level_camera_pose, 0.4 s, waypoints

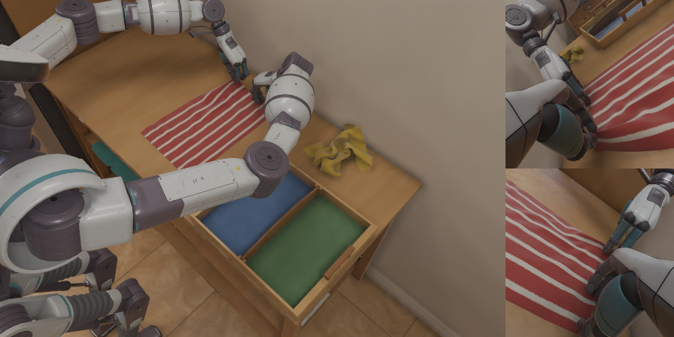R 35 1093 1097, 0 100 0, -71 0 70, 47, tips 21 24 153, 30 91 155, 6 91 155. L -79 1059 1207, 3 100 3, -71 0 70, 0, tips 23 -52 151, 30 -72 154, 6 -69 153. Base. Camera 1114, -1 81 59, 100 1 0
R509773524500600500429500570047t500500500i500500500m500500500 L480765552503600503429500570000t500500500i500500500m500500500 B500500500

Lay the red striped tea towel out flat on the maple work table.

R508774525501600502429499570034t501513498i499493498m501496499 L480765552502600503429500571000t501486495i500514495m500504498
